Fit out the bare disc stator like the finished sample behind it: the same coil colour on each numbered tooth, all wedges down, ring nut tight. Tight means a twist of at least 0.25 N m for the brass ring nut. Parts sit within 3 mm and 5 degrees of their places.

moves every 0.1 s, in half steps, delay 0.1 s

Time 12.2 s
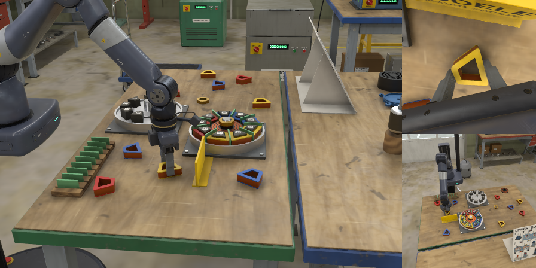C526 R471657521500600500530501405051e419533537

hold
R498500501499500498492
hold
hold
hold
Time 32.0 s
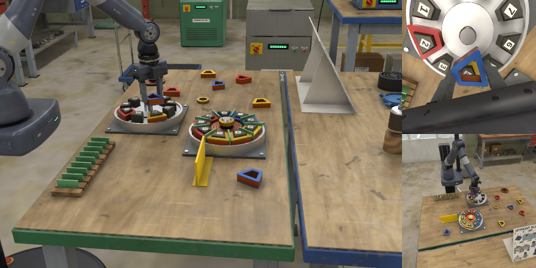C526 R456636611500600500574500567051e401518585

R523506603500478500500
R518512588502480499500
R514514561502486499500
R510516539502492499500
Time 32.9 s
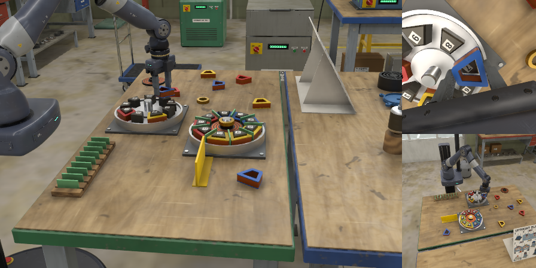C526 R461640633500600500562500579051e405528597

hold
R498496496
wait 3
R498500496
R498502496499498498500
R497510497
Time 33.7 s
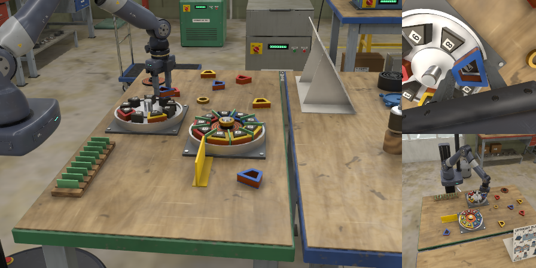C526 R461641633500600500562500579051e406528597

R497518497
R499526498
R497530499
R497530499
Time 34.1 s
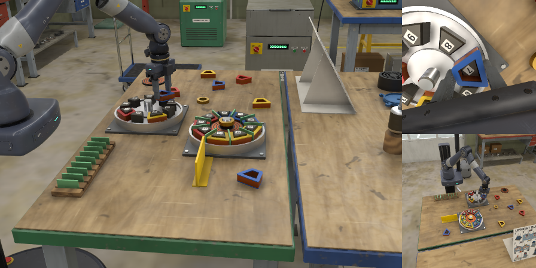C526 R461646633500600500561500579051e407531599

R497524499
R497512499
hold
hold
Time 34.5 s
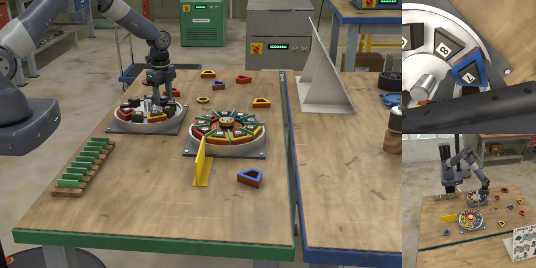C526 R461650633500600500561500579051e409533599

R497500499500500500514
R497498499
R499492498
R499482498
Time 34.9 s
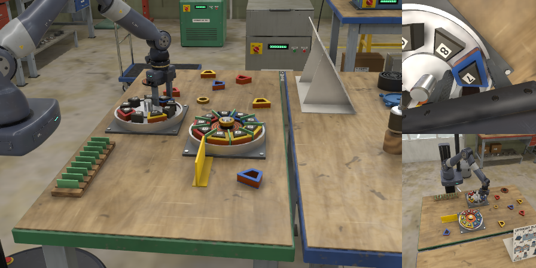C526 R461650633500600500561500579065e408533599

R499466498
R497456503500498500500
R501460530500488500500
R506474562500476500500
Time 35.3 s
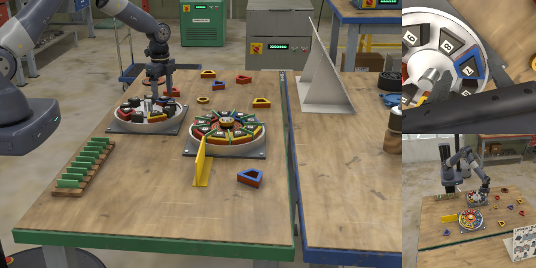C526 R461642635500600500558500581065e406530599

R509492591500466500500
R510506608500460500500
R511514617500458500500
R511520617502458499500
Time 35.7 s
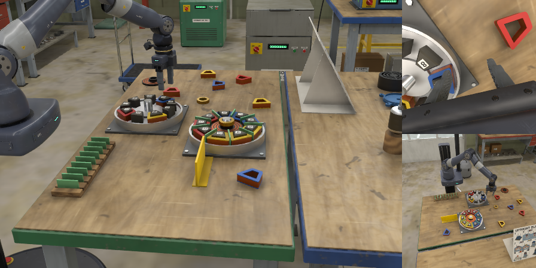C526 R463642658500600499533501594065e407542611

R509524602502462499500
R508524583502468499500
R506520562500476500500
R503512540500484500500
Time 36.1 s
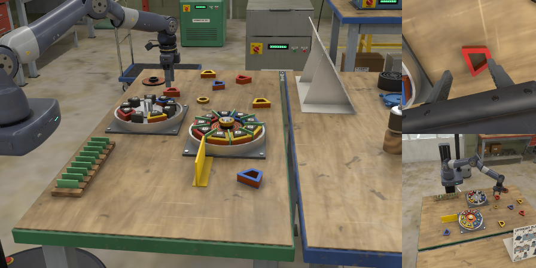C526 R465647677500600499509501600065e408561621

R501504519502492499500
R498500505
hold
hold
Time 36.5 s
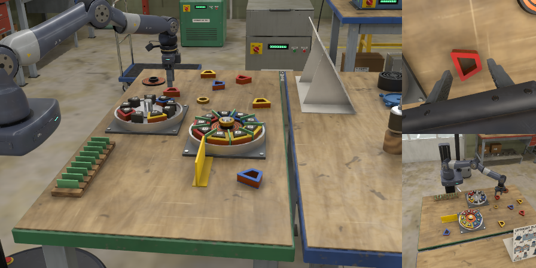C526 R465648680500600500505500600065e408565622

R500512496
R504526494500502500500
R502536495
R498534496
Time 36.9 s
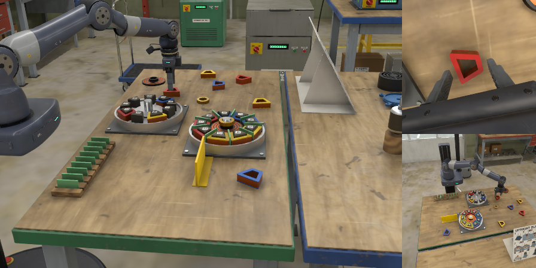C526 R466653680500600500506500600065e409568623

R498524496
R499512498
R499504498
hold
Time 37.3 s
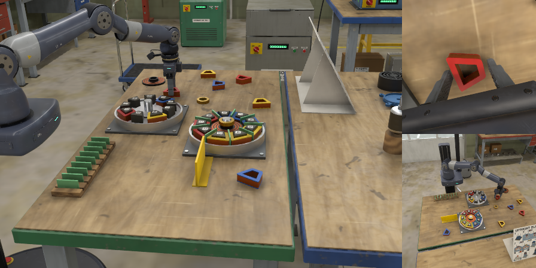C526 R466657679500600500506500600065e409570623

R497498499500500500478
R497498499
hold
hold
hold
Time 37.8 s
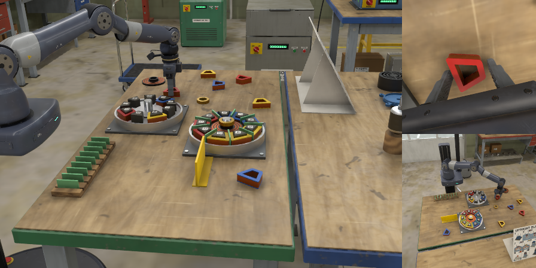C526 R466657680500600500506500600065e409571623

hold
hold
hold
hold
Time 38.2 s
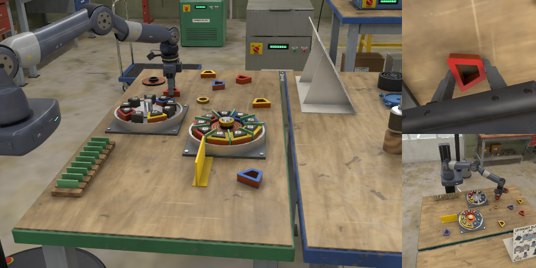C526 R466657679500600500506500600051e409571623

hold
R499492498
R496480495502504499500
R484462476502518499500
R470448452500536500500
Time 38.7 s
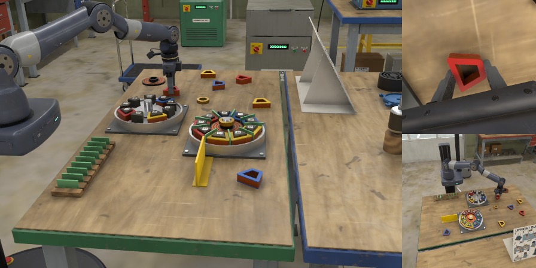C526 R465654678500600500512500599051e408564622

R455440427500554500500
R446444414500564500500
R438448406500572500500
R437456405499574503500
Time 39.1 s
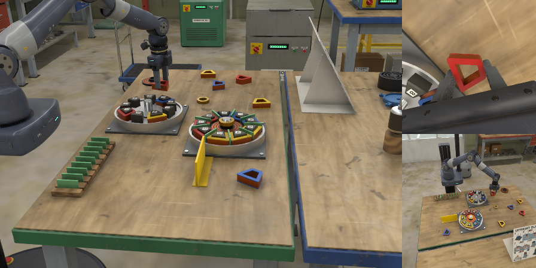C526 R454642660501600501556499583051e402536611

R437474403499576503500
R435490399501578502500
R434496397501580502500
R434496397498580501500
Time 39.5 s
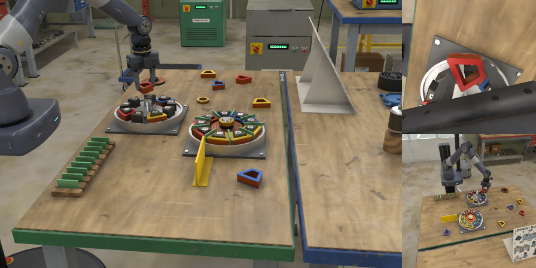C526 R442639642500600501589499545051e396524603

R441498408498572501500
R449500422501560502500
R462502440501546502500
R475502460498530501500
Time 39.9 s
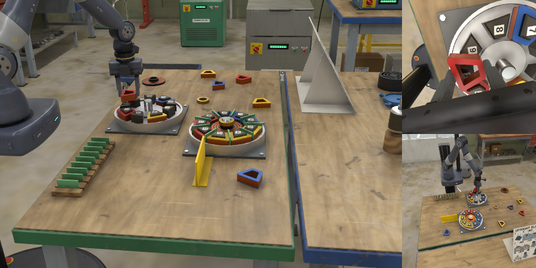C526 R430640622500600501600500493051e389513591

R487500479498516501500
hold
hold
hold
R499502498
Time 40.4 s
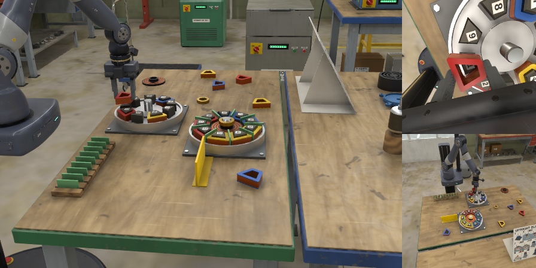C526 R428640620500600500599500486051e389512590

R502506499500498500500
R502512499
R499518498
R498526496
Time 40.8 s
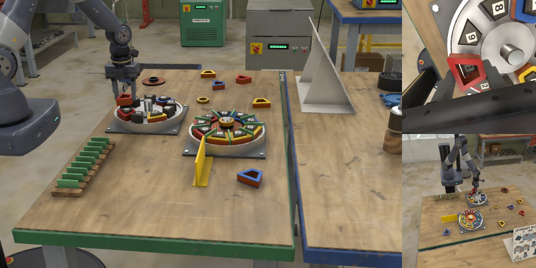C526 R429642620500600500599500487051e390513591

R499534498
R499532498
R497524499
hold
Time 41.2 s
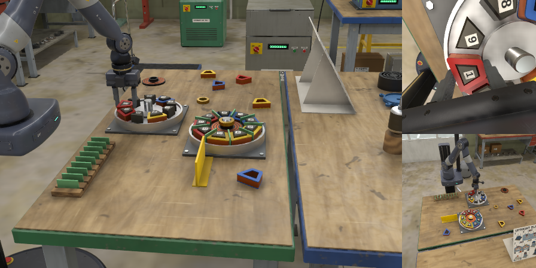C526 R429649620500600500599500487051e395518595

R499502498
hold
hold
R499500498502500499514
R499498498
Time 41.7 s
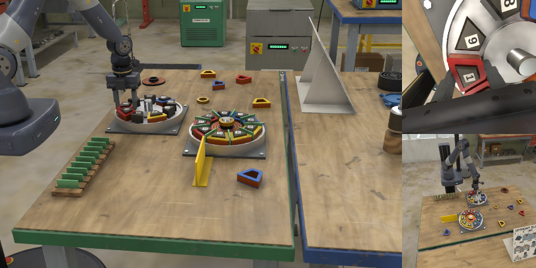C526 R429650620500600500599500487051e395518595

R499492498
R497484499
R497468499
R499452498
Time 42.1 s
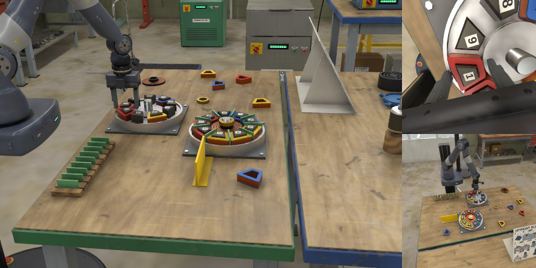C526 R428648620500600500599500487065e393516593

R499448498
R499452498
R499466498
R499482498
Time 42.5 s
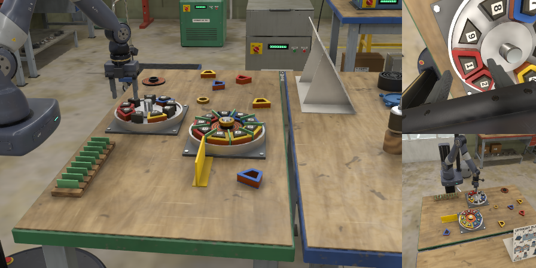C526 R429637620500600501599500487065e387510589

R499494498
hold
hold
B502504499
B507514497
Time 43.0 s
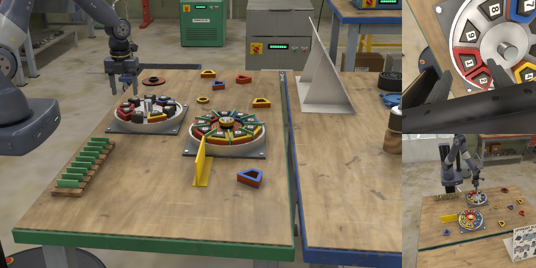C526 R429636620500600500599500487065e387510589

B511524496
B513527496
B509520497
B507507498
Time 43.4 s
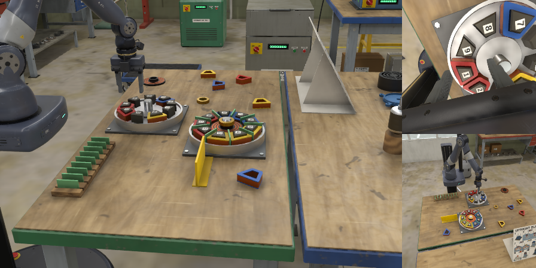C526 R435636628500600500599500485065e394510598

B515498498
R498498494500500500500 B528496497
R506502500 B535496496
B531497497
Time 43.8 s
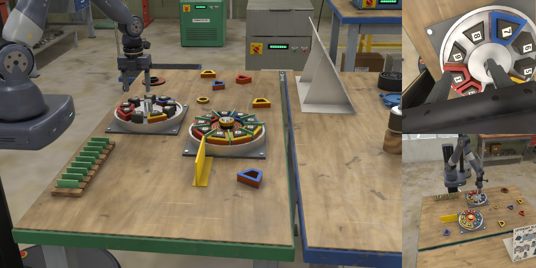C526 R444636625500600500599500485065e404510595

B518498498
hold
hold
hold
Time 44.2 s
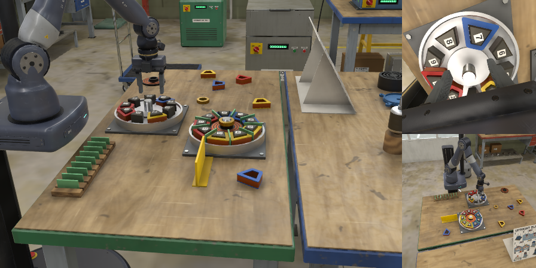C526 R450636623500600500599500484065e408510594

hold
hold
hold
R512498478500510500500
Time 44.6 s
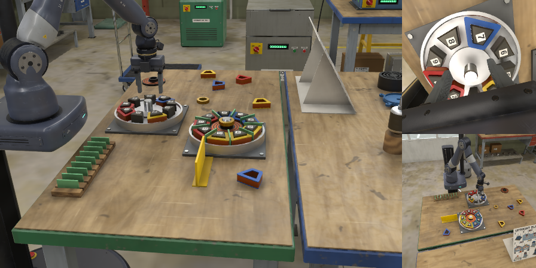C526 R451636623500600500599500484065e408510594

R529498454500524500500
R546498427500538500500
R557498412500546500500
R564498403500550500500
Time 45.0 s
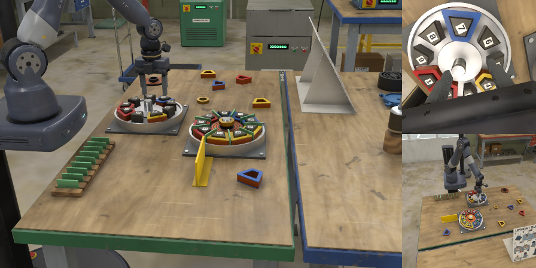C526 R458636612500600500593500464065e413511587

R566500397500552500500
R568500397499552498500
R568502397499554498500
R566502397500554500500
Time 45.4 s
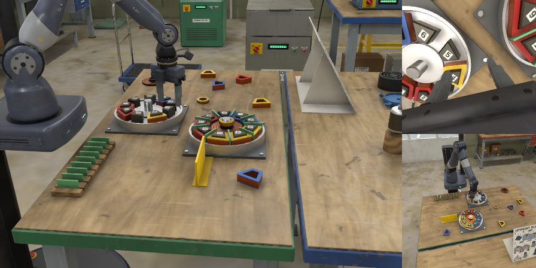C526 R473636590500600501572500431065e421513576

R566502397500552500500
R567504399497552499500
R565504400497552499500
R566504397500552500500
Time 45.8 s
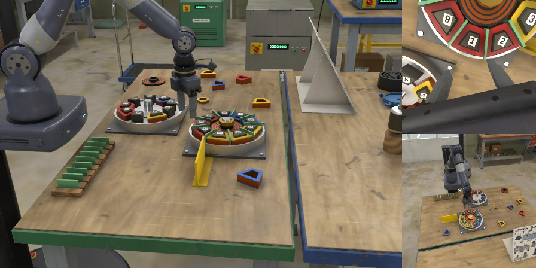C526 R488637568500600500539500408065e430519565

R568504397500554500500
R565504400499552498500
R565502400499552498500
R567502399499552498500
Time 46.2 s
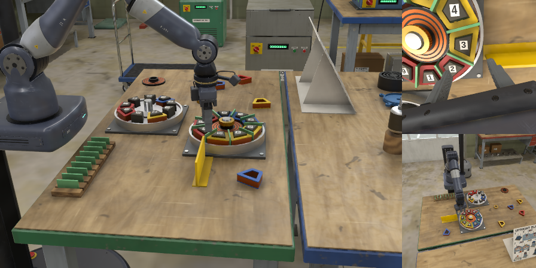C526 R503638546500600501500501400065e438529554

R567504399497552499500
R565510400498552501500
R565516400500552500500
R558522409499548498500
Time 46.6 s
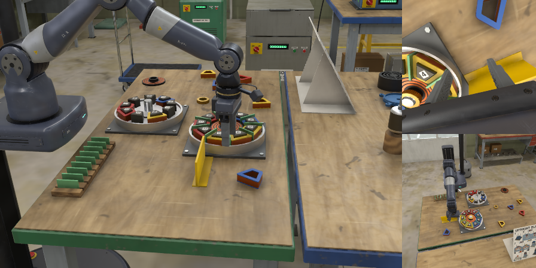C526 R516640527499600500466500406065e444540546

R551522423499540498500
R538516444499528498500
R525512462499520498500
R510504483499510498500
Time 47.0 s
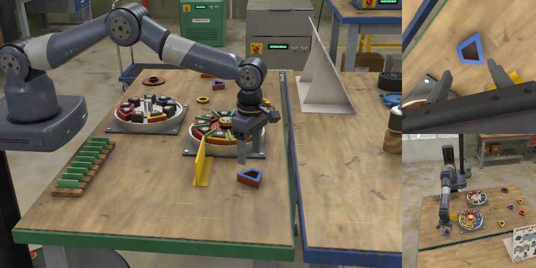C526 R528645509499600501438500422065e452563536

hold
hold
hold
hold
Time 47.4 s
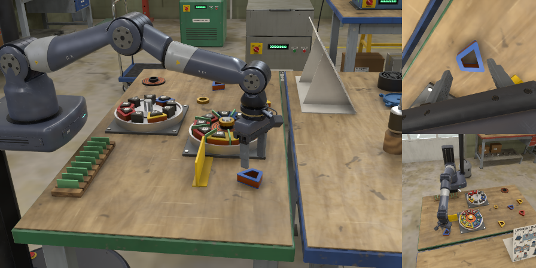C526 R528645508500600500436500424065e452564535

hold
R501498502
hold
hold
R498498501
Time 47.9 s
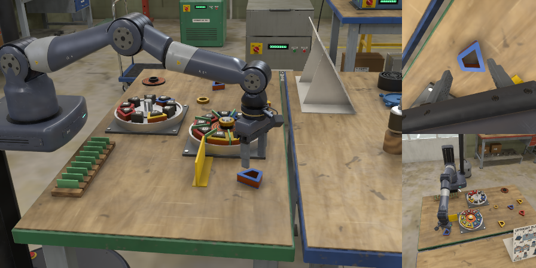C526 R529645508500600500436500423065e452564536

hold
R498502501
R495518498
R494536496
R494546496
R497548499
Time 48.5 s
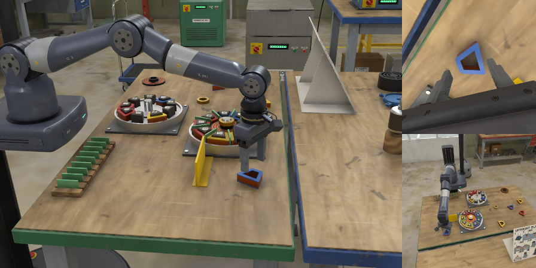C526 R528650507500600500436500423065e453567535

R498536501
R500518500
R498506501
hold
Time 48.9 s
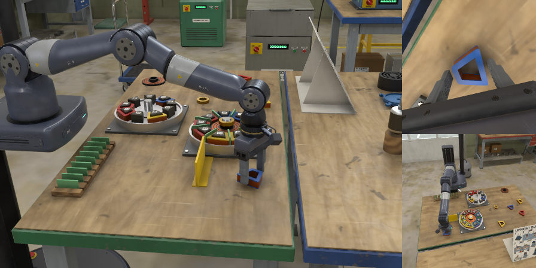C526 R528657507500600500436500423065e453571535

hold
R498496501500500500478
R498498501
hold
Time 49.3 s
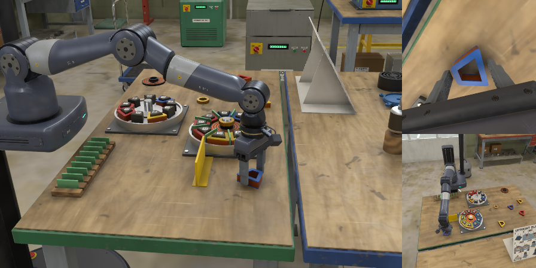C526 R528657507500600500436500423059e453571535

hold
hold
hold
R497500499500500500492
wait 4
R498492501
R497480503500498500500
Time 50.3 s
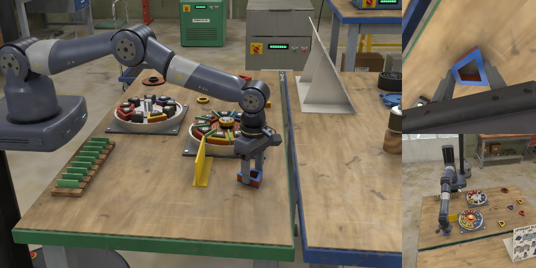C526 R528657507500600500436500424051e453571535

R486460523499484498500
R472444548500470500500
R460430572500456500500
R452432589500444500500
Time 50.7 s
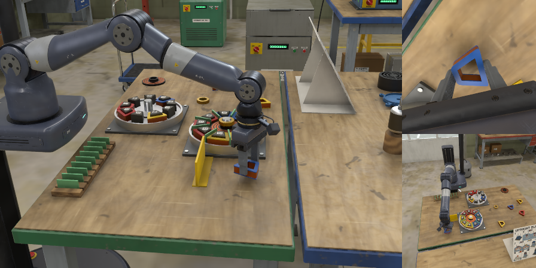C526 R525649514500600500448500415051e450553540

R446436600500438500500
R445448602501438502500
R443468605501434502500
R442488606500432500500
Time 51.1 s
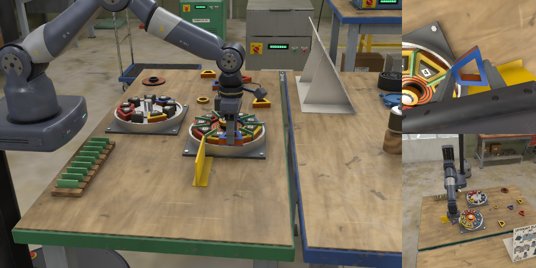C526 R513637536500600500492500400051e441533552

R440496608500432500500
R439498611500430500500
R438498612501430502500
R439500611501430502500
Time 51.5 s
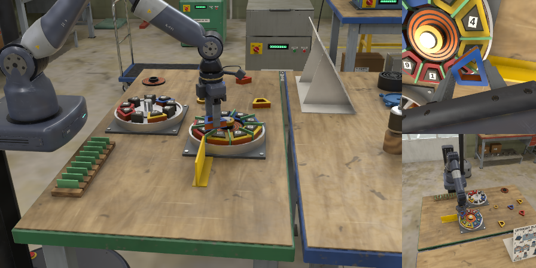C526 R501637560500600500544500410051e434523564

R440502608500430500500
R440502608500432500500
R440502608500432500500
R439504609500432500500
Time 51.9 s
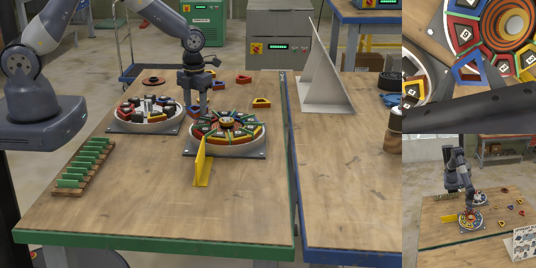C526 R488637584500600500583500445051e427518576

R440504607500432500500
R442504606501432502500
R445504598501438502500
R453504586502446499500
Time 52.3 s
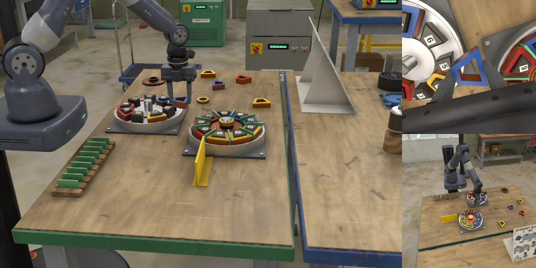C526 R475639608500600499600500493051e422517588

R465504564502460499500
R477504540500474500500
R488502518500486500500
hold
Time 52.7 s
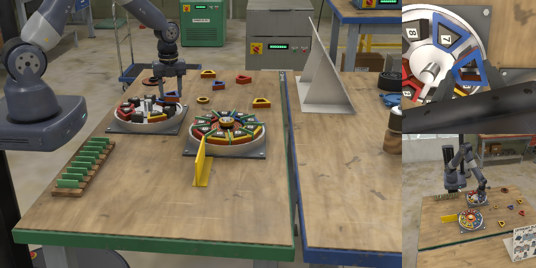C526 R468640620500600499598500520051e419517594

R499498498
hold
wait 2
R498496496
hold
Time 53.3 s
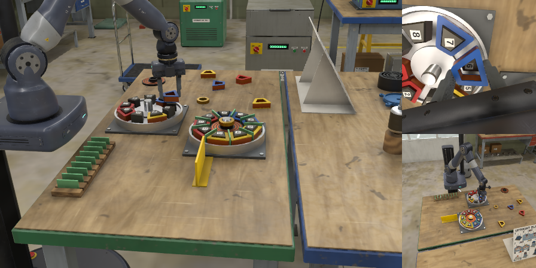C526 R468640621500600500598500521051e419517594

R498498496
hold
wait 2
R500498500
R499500503
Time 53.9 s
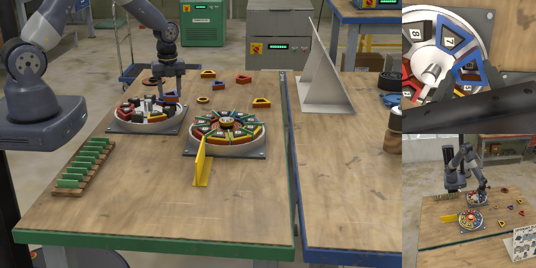C526 R468640620500600500598500521051e420518594

R499508503
R498518501
R499528498
R499532498502502499500
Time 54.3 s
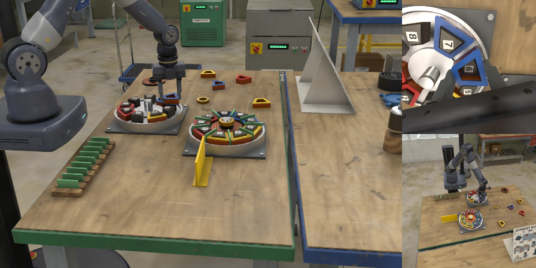C526 R468645621500600500598500521051e422520595

R499530498
R497522499
R497512499
hold
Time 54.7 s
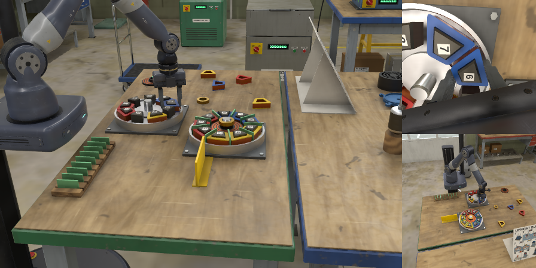C526 R468650621500600500598500520051e424523597

R499500498500500500500
hold
R499500498500500500514
hold
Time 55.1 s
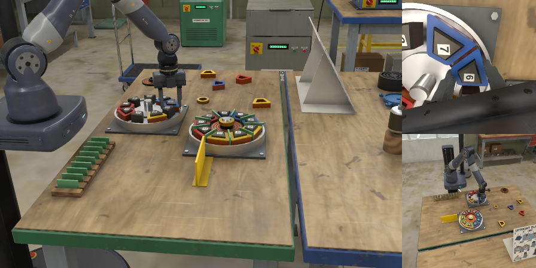C526 R468650621500600500598500520051e425523597

R499498498
R499490498
R499482498
R497466497
